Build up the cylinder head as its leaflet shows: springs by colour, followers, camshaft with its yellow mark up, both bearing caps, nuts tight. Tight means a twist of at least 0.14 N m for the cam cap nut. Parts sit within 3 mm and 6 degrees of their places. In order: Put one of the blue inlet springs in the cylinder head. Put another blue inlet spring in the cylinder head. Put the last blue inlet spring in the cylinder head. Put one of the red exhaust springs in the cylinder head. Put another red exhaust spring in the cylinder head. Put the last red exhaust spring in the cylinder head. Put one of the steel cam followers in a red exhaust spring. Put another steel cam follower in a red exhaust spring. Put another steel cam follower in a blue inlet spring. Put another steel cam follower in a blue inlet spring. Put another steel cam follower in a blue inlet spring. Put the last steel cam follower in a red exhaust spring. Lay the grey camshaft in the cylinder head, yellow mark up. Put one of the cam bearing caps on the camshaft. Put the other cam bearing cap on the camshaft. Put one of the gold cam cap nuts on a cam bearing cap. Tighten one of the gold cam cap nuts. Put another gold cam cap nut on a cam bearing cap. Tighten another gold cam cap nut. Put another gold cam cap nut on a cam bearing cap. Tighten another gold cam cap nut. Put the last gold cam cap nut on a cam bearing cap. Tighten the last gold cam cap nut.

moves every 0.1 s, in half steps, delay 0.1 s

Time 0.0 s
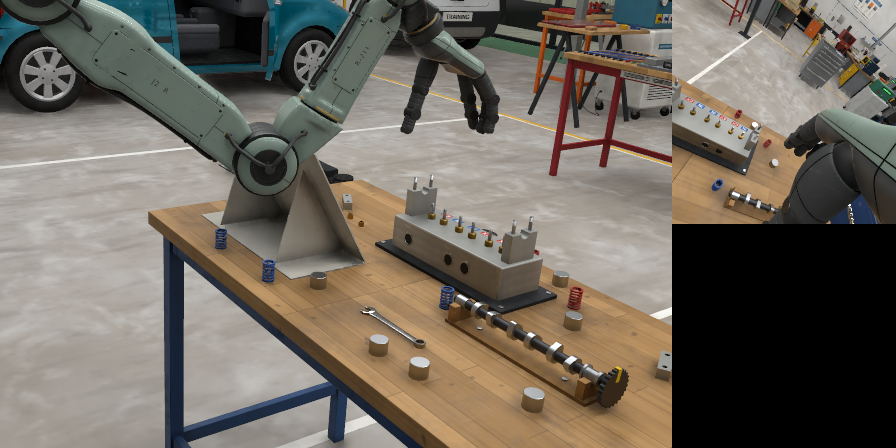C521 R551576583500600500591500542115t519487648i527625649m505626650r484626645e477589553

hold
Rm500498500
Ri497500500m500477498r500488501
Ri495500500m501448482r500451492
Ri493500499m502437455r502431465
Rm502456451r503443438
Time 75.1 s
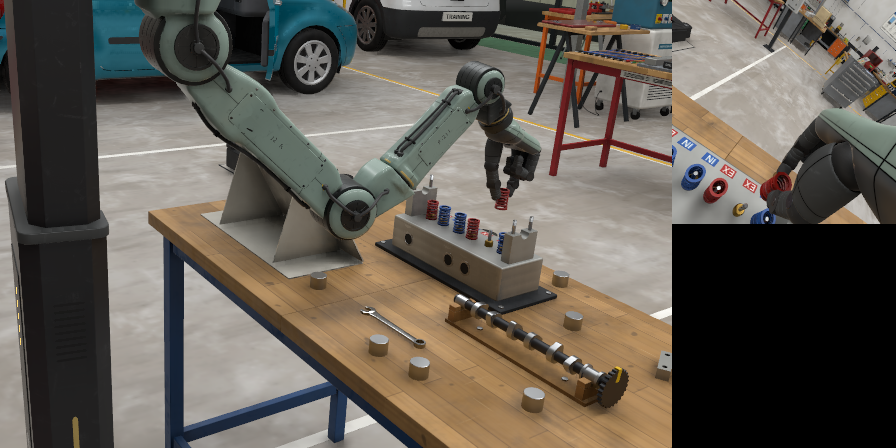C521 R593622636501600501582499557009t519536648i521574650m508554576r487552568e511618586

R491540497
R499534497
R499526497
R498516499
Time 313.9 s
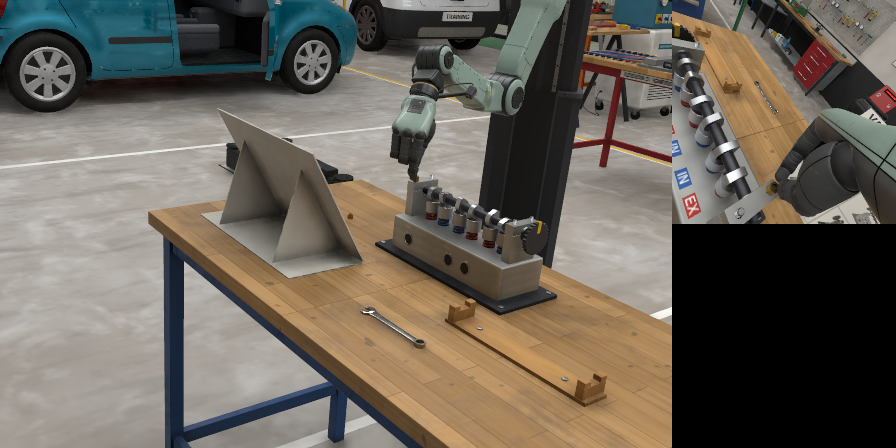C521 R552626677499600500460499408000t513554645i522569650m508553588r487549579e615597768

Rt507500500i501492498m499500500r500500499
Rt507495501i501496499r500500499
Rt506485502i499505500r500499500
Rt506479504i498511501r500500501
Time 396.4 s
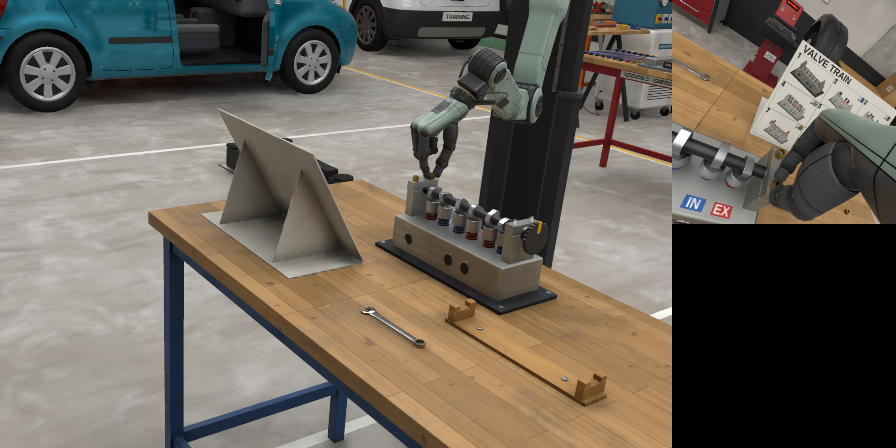C521 R563627686500600499405500469000t518542649i522568650m508554575r487552568e629602770

R501496498502554501500
R499496497502554501500
R501496498501554498500
R501496498501554498500
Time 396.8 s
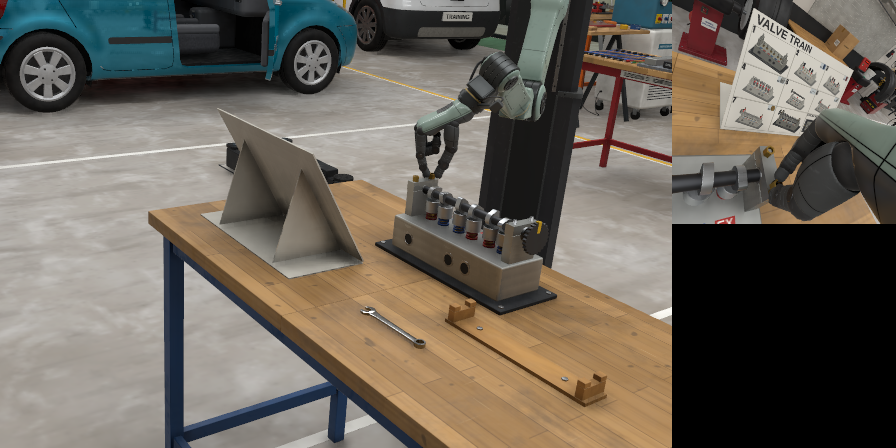C521 R563627686499600499401499510000t519542649i522568650m508554575r487552568e629598762

R501496498503548499500t506518494
R501498498503544499500
R500498500502534501500
R500496500500524500500
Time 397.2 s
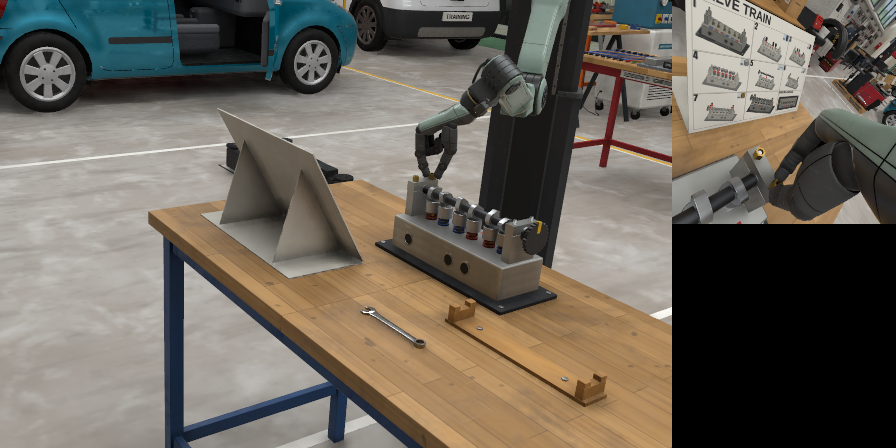C521 R564627686499600499410500544000t519542649i522568650m508554575r487552568e627593753

R498496499501514498500
hold
hold
hold
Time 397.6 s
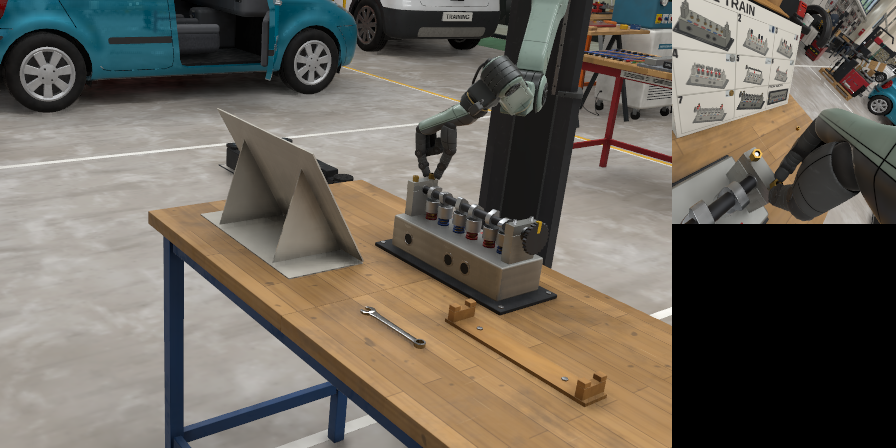C521 R564627686499600500415499552000t519542649i522568650m508554575r487552568e626591750

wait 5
Rt504511497i501490497
Rt501503499i500498499
Rt500499500i500501500
hold
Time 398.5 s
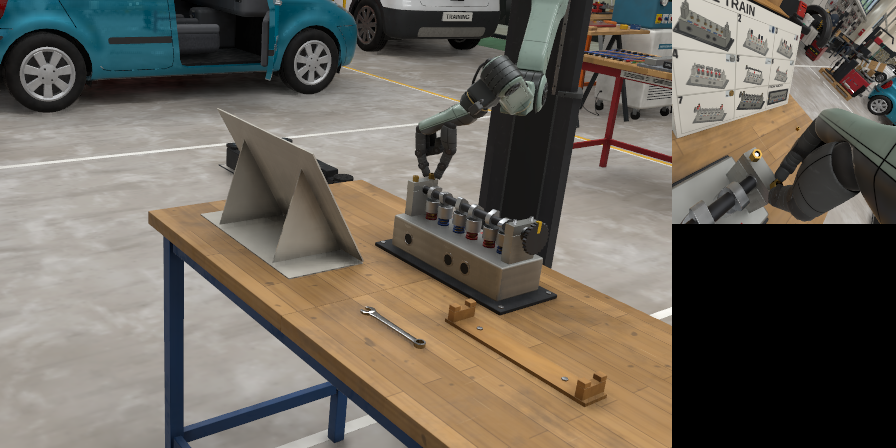C521 R564627686499600500415499552001t519541649i522569650m508554575r487552568e626590750

R500500500i500501500
Rt501500500i500501500
Rt501497500i500504500
Rt501493499i499507500m500499505r500498504
Rt500493499i498507500r500499506
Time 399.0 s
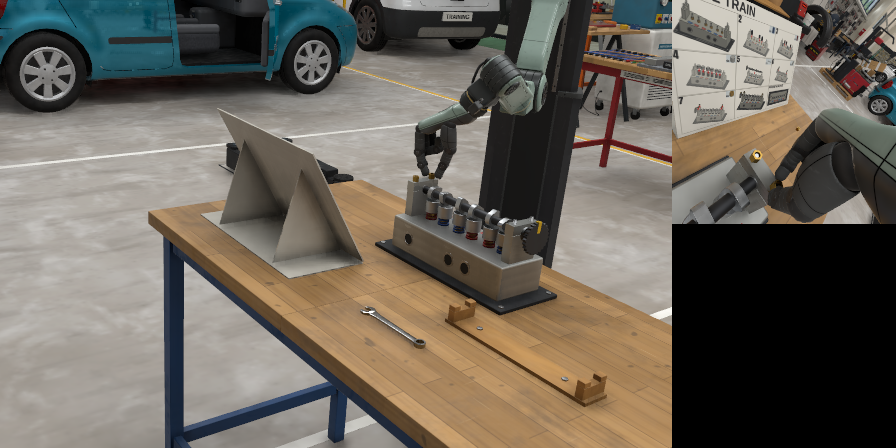C521 R564627686499600500414500552004t519539649i522571650m508554575r487552568e625590750

Rt500497500m500499509r500499506
Rm500500505r500499506
Rt500501500r500498505
R500500500500496500500m499500503r500499504
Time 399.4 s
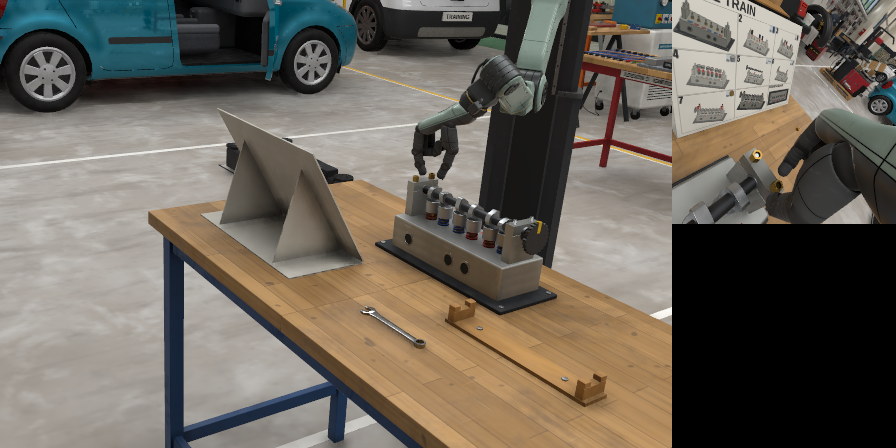C521 R564627686499600500414500552013t519533649i520578650m508552584r487550575e625590750

R500500500500484500500r500499503
R500500500500468500500m500500503
R500498500500452500500m500500503
R500500500500438500500
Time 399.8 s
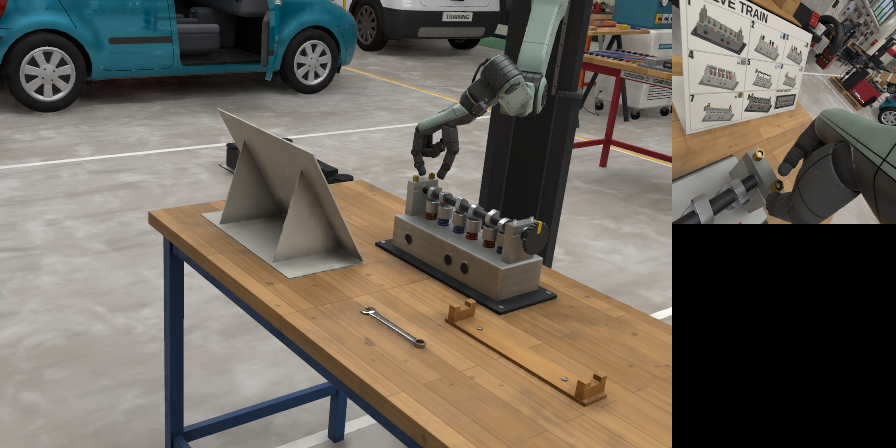C521 R564627686500600500409500540012t519534649i520578650m508552587r487548580e626592753

R499500502500428500500
R497500501498424499500
R498500499498422499500
R498500499497422501500
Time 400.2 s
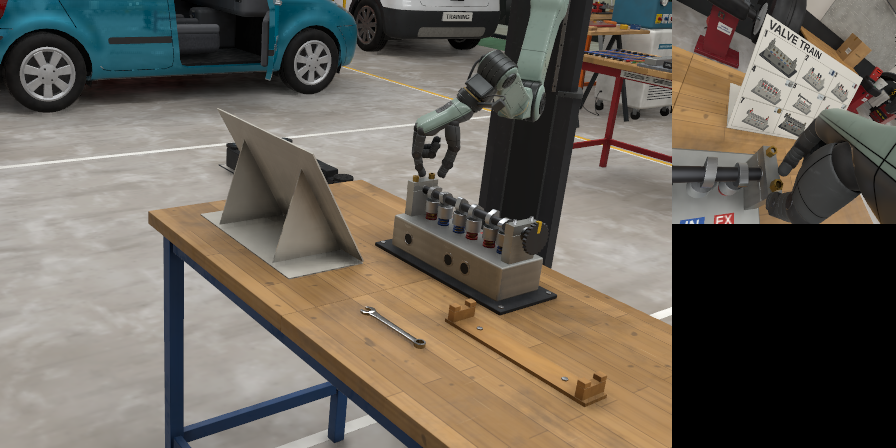C521 R563627686500600500401500489012t519534649i520578650m508552589r487548580e629600764

R498500499497426501500
R500500500498428499500
R500500500498428499500
R498500499498430499500
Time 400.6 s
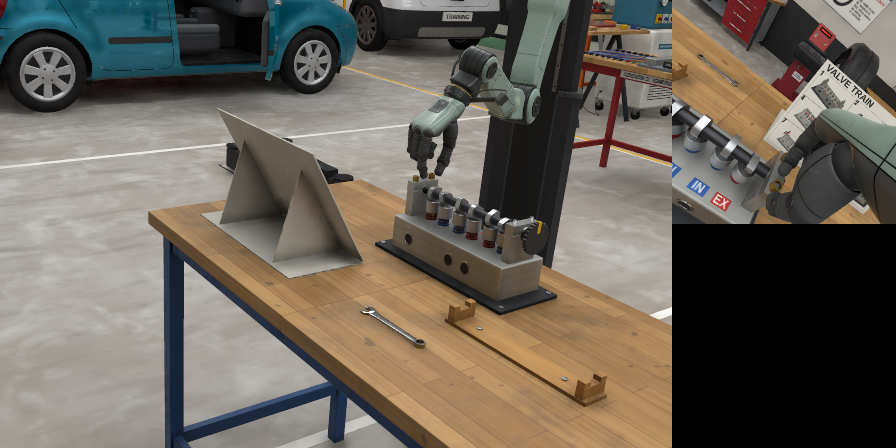C521 R563627685500600500423500437012t519534649i520578650m508552589r487548580e628603773

R498500499499430497500
R500502500499428497500
R501502498499426497500
R501500498499426497500
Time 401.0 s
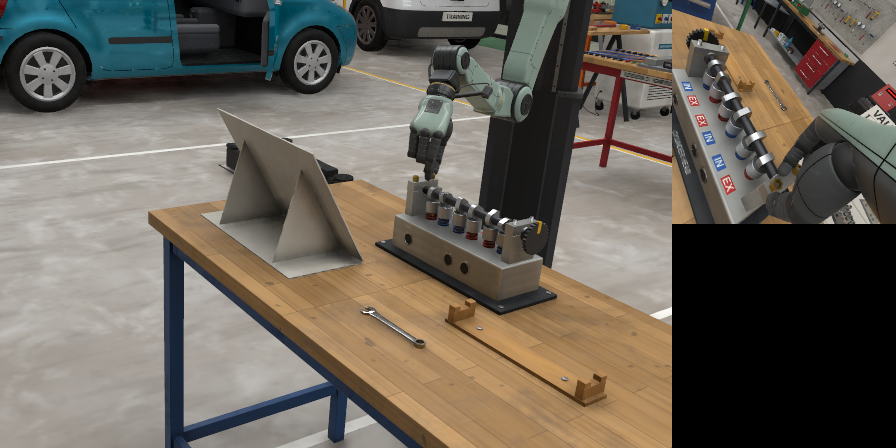C521 R563627685500600500467500406012t519534649i520578650m508552589r487548580e622602775

R500500500501424498500
R500500500501420498500
R500500500501420498500
R500500500501420498500
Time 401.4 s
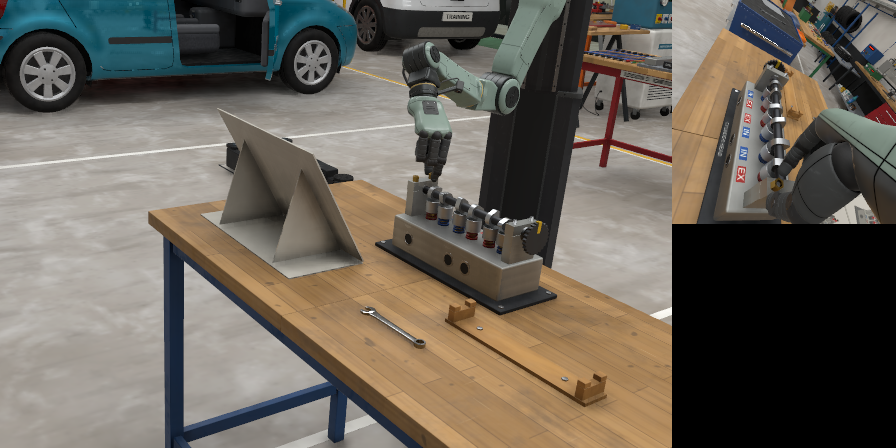C521 R563627684499600500524500403012t519534649i520578650m508552589r487548580e611596769

R502498501501422498500
R502498501501428498500
R502498501501438498500
R500498500501454498500
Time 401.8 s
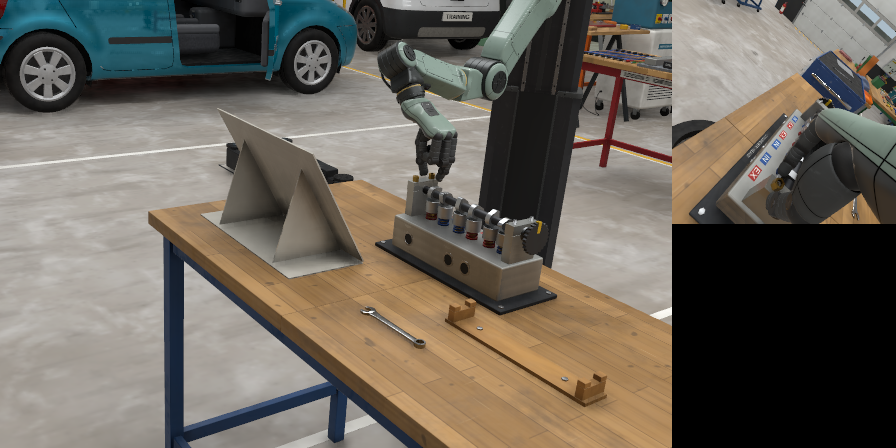C521 R563627684499600500574500432012t519534649i520578650m508552589r487548580e600585760

R500498500501470498500
R500498500501486498500
hold
hold
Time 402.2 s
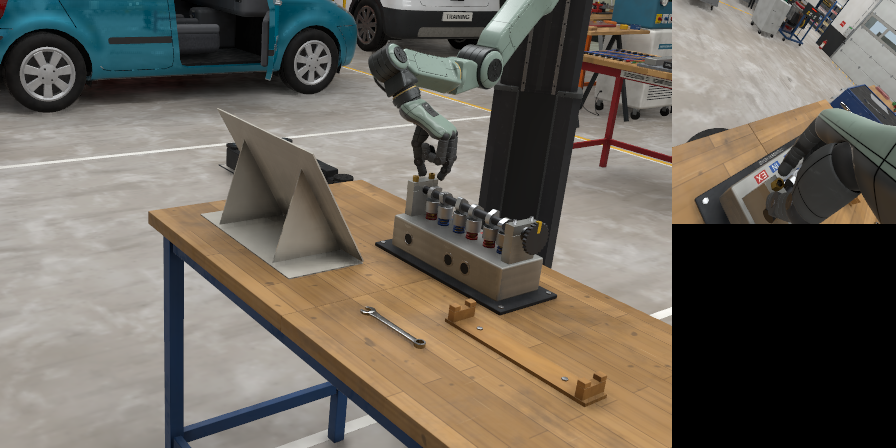C521 R564627684501600500588499453012t519534649i520578650m508552589r487548580e595578754

R503502499t500503500i501496500
R503506497t500505500i501493500
hold
Rt500504500i501493500
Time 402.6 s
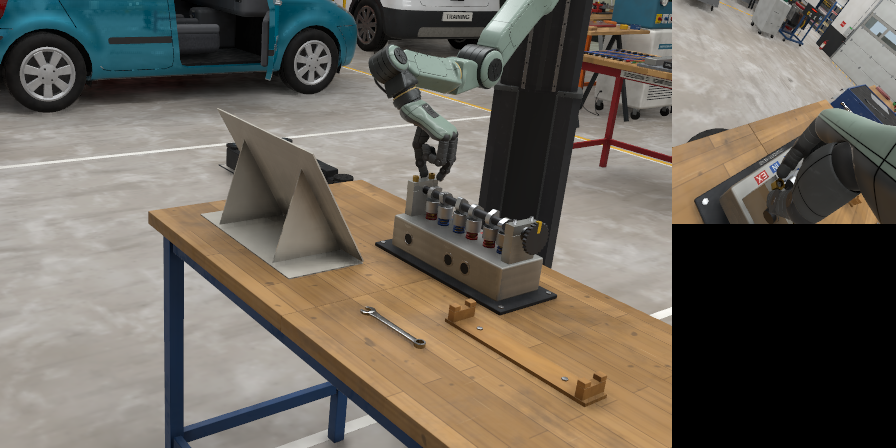C521 R564628684501600500588499453006t520537649i521573651m508552589r487548580e596578754

R500500500t500505500i501494500
Rt500505500i501493500
Rt500501500i501492499
Rt501513496i502486495m500500499r500500498
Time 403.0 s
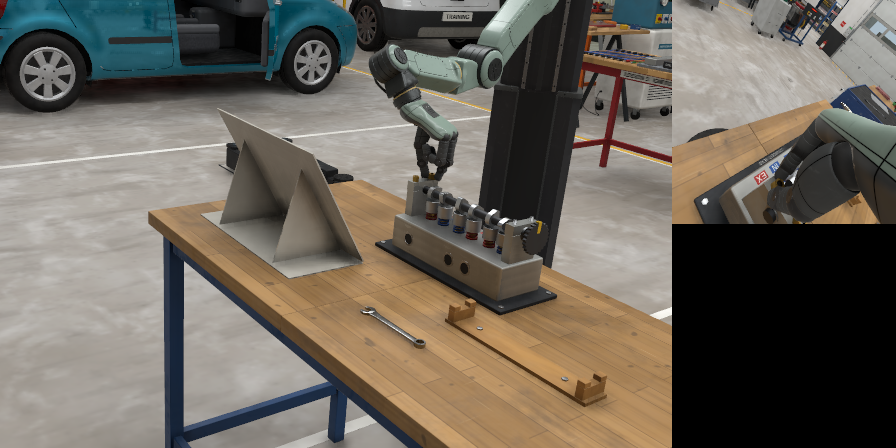C521 R564628684501600500588499453002t520539649i522569652m508552589r487548580e595578754

R500504500502508501500t502525490i504475488m500500496r500500496
R497504501502518501500t504536484i507467482
R499504502500522500500i504468483m500500496r500500496
R499504502499522502500t504534486i503467483m500500496r500500497
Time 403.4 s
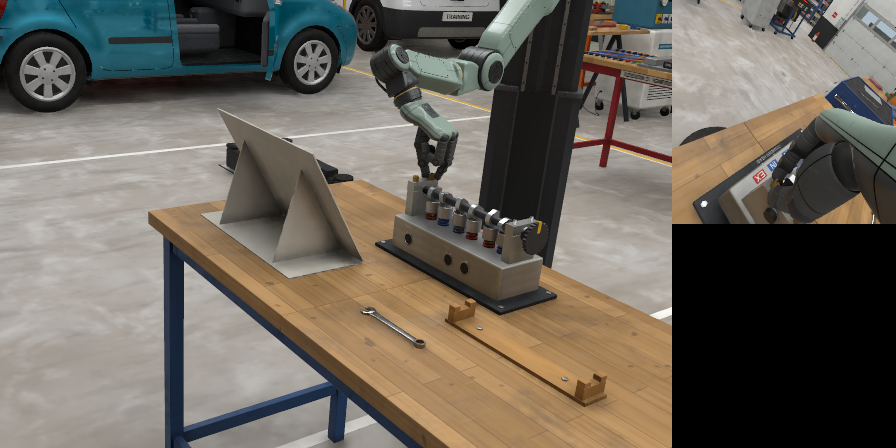C521 R564628684501600501584500445000t519540649i524566650m508552585r487548576e596579755

R498502499499520502500m500500496r500500497
R496502499500520500500m500500496r500501497
R496502499500522500500
R496502499500522500500t507533486m500500496r500501497
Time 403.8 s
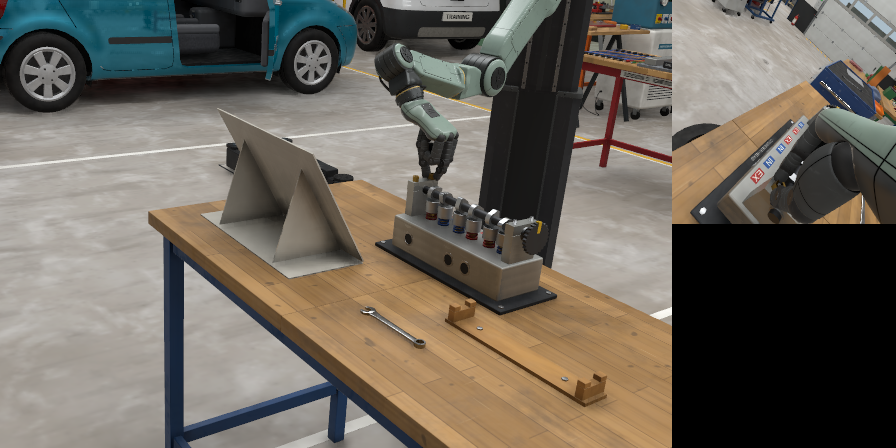C521 R564628684501600500574500433000t517541648i522566650m508552580r487549572e599584759

R496502499499522502500
R496502499499522502500m500501497r500501497
R496502499500522500500
R496500499500522500500
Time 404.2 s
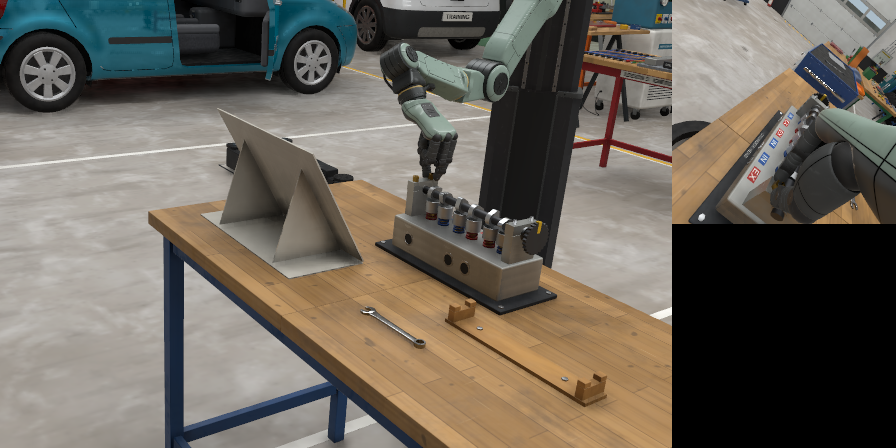C521 R564628684501600500562500422000t517541648i522566650m508553577r487550568e602587762

R496500501499524502500m500501499r499502499
R496500501499522502500
hold
R494500498500504500500
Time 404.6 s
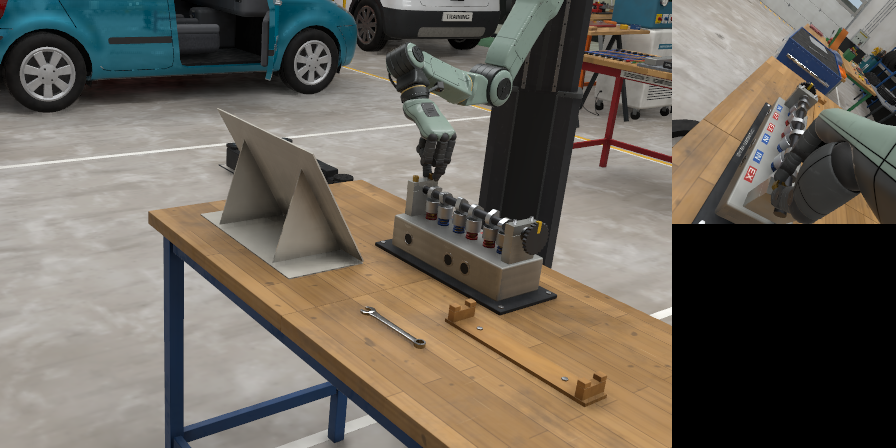C521 R564628684500600500549500413000t516541648i522566650m508554576r486552567e605591765

hold
hold
R496500499499508502500t509536484i507465481
R496500499499514502500t509539482i507463479
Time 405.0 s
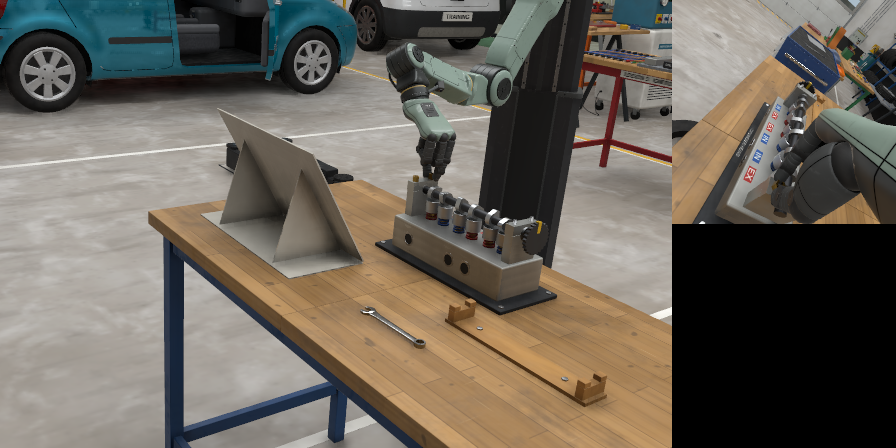C521 R564628684501600500548500412000t516541648i522566650m508554575r486552567e605591765

R496500499500516500500i508462479
R496500499500518500500
R496500499499518502500
R496500501499516502500t512539482
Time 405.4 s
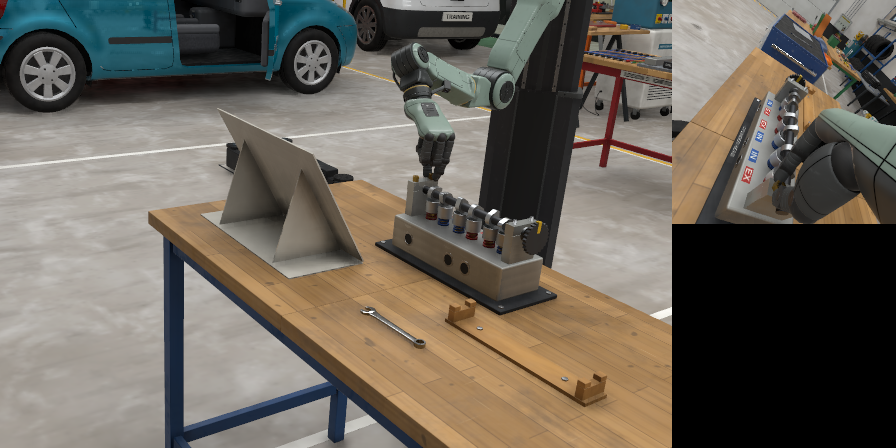C521 R564628684501600500537500407000t514542648i523565650m508554575r486552567e608593767

R496500501500516500500
R494500500500516500500
hold
R496500501499504502500
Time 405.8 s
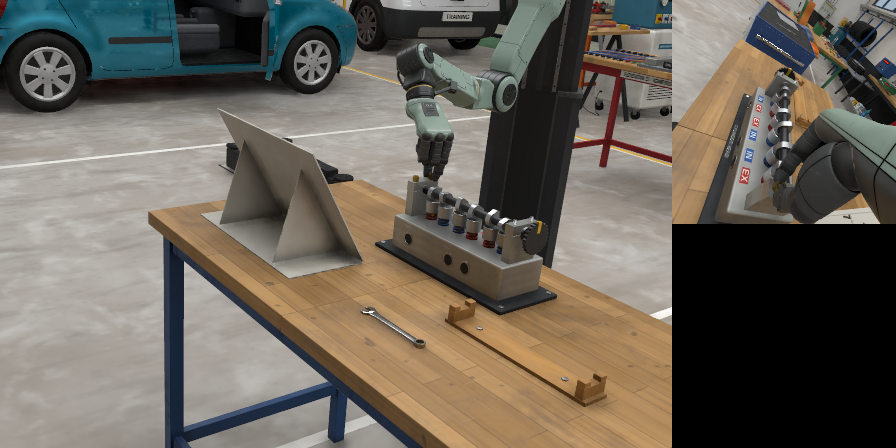C521 R564628684501600500527499404000t514542648i523565650m508554575r486552567e610595769

Rt514539481i507463479
hold
Rt511530488i505471486
Rt503511497i501490496
Rt500499500i499500500
hold
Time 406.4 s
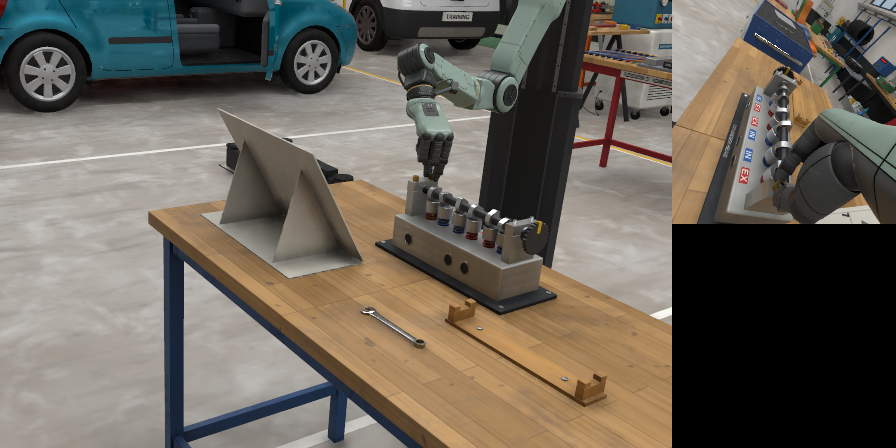C521 R564628684501600499526499403000t514541648i523566650m508554575r486552567e611596769

Rt500499500i500500499
Ri500500499
Rt500498500i500502500
Rt502494500i499507500m500498503r500498503
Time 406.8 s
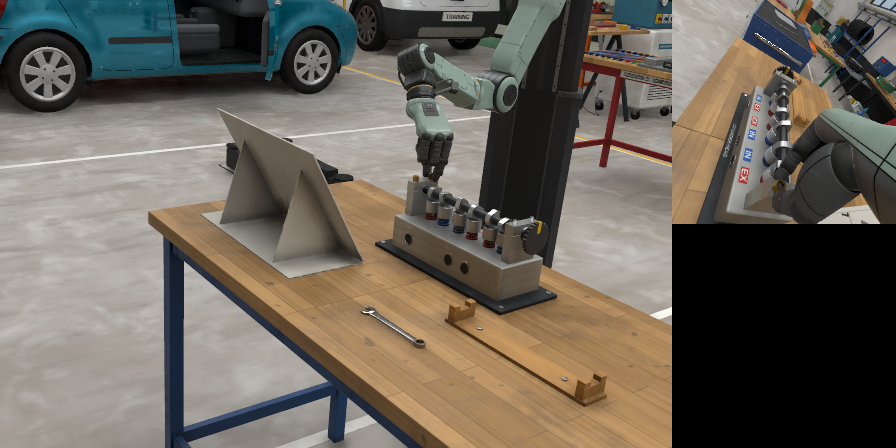C521 R563628684500600499526499403003t513539648i522568650m508554575r486552567e611596769

Rt504492500i498512499m500499505r501497507
Rt504495500i498511499m500499509r501497508
Rt504499500i499505500m500500508r500499507
Rm500501505r500500505
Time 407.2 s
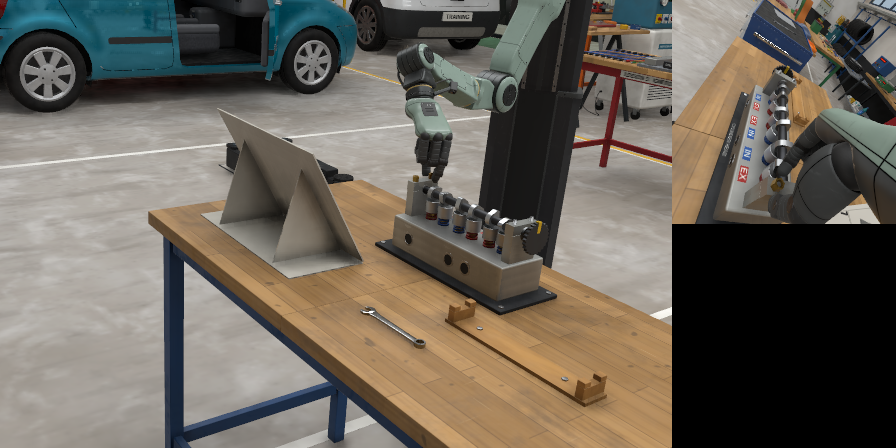C521 R563628684500600499526499403015t517532648i521579649m508553581r487549574e610596769

Rt501501501m500500503r500500504
Rm500500503
Ri500499500
Rm500500502
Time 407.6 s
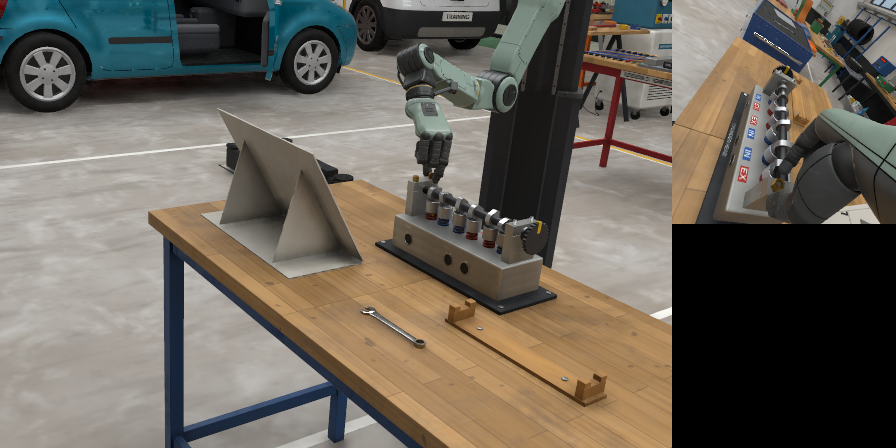C521 R563628684500600500526499403014t519533649i521580650m508552588r487549580e610596769

hold
Rm500500501
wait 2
R500500500500492500500
R500500500500484500500
R500500500500476500500
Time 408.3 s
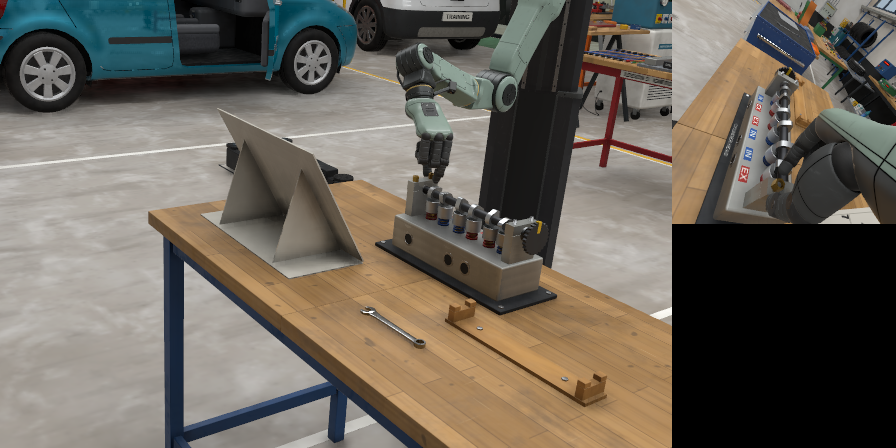C521 R563628684500600499530499405014t519533649i521580650m508552589r487549580e610595769

R499500502500468500500
R501498503501464498500
R501498503501466498500
R500498500500474500500
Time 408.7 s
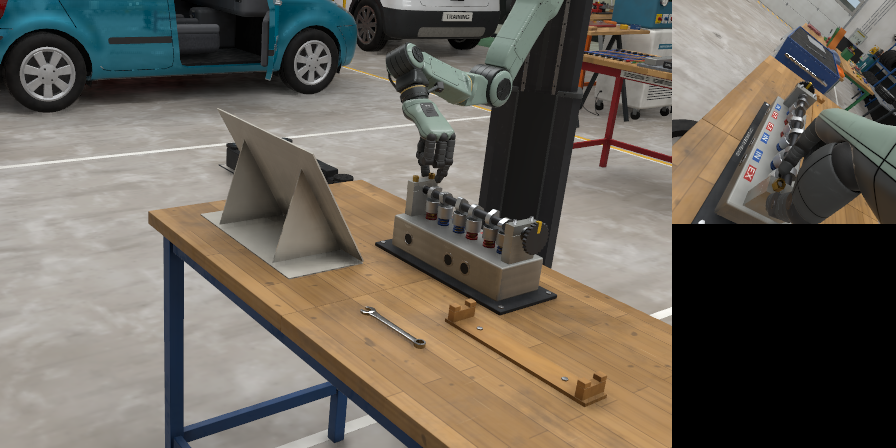C521 R563628684501600500552499415014t519533649i521580650m508552589r487549580e605591766

R500498500500482500500
R502498501500490500500
R500498500
hold
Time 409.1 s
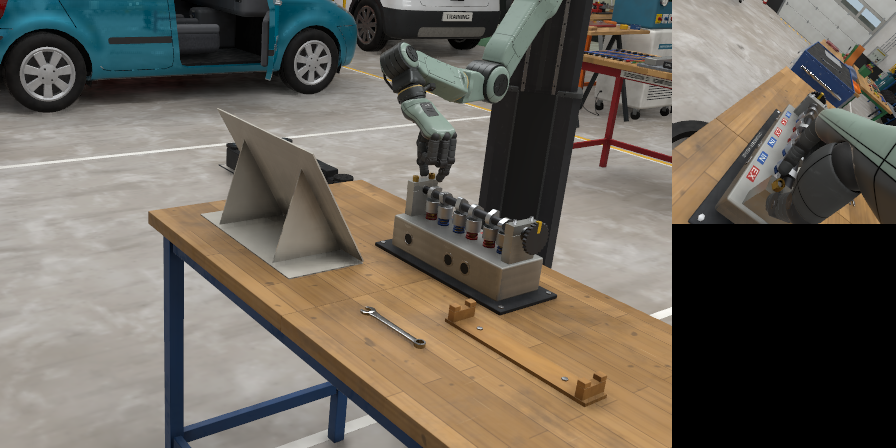C521 R564628684500600499562499421014t519533649i521580650m508552589r487549580e603588763

hold
R498502499t501505499i500498500
R498504499t500506499i500496500
Rt500505500
Rt500503500i500496500
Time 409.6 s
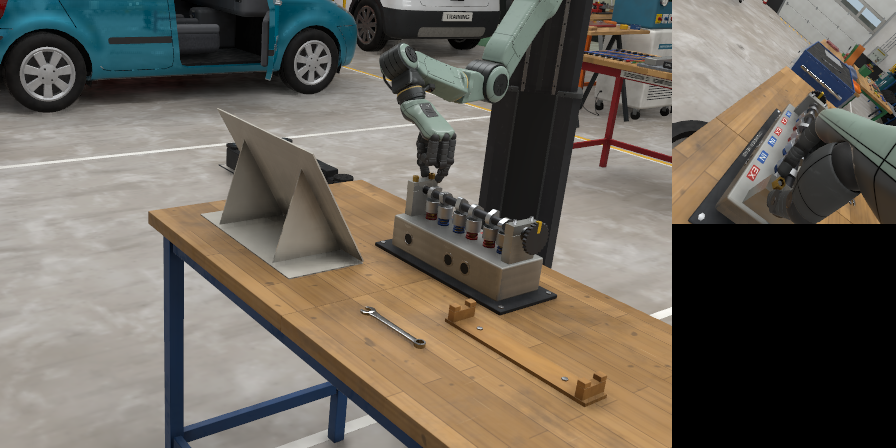C521 R563628684501600500562499421008t519538648i521577650m508552589r487549580e602588763

Rt500503500i500496500
Rt500504500i500496500
Rt500504500i500496500
Rt500499500i500496500
